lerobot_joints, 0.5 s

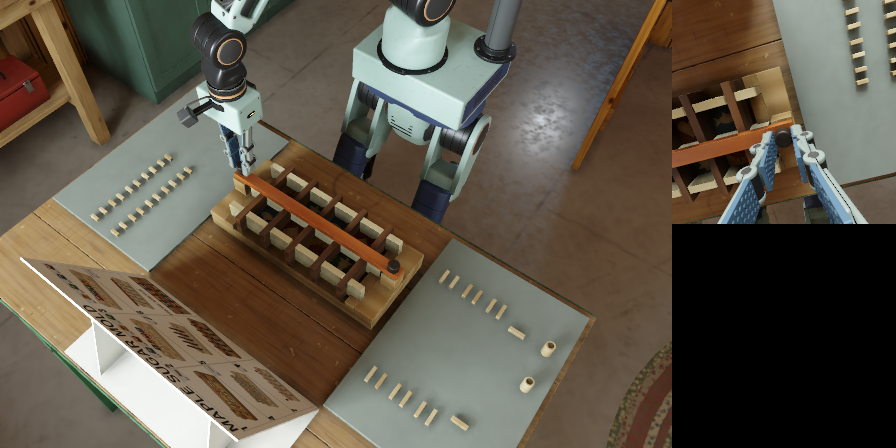R joints 17 22 2 115 -1 43 -14, 445 -112 124, 0 0 -100, 0 -100 0, 21. Torso joints 405. Base. Camera 935 483 999, -46 -34 -82, -61 79 1
{"j1.pos": 17.4, "j2.pos": 22.4, "j3.pos": 2.5, "j4.pos": 115.2, "j5.pos": -1.1, "j6.pos": 42.5, "j7.pos": -14.2, "grip.pos": 15, "t1.pos": 404.6, "forward.pos": 0.0, "left.pos": 0.0, "turn_left.pos": 0.0}

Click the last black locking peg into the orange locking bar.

{"j1.pos": 17.4, "j2.pos": 24.1, "j3.pos": 2.4, "j4.pos": 115.5, "j5.pos": -1.1, "j6.pos": 40.7, "j7.pos": -14.2, "grip.pos": 9, "t1.pos": 404.1, "forward.pos": 0.1, "left.pos": 0.0, "turn_left.pos": 0.0}
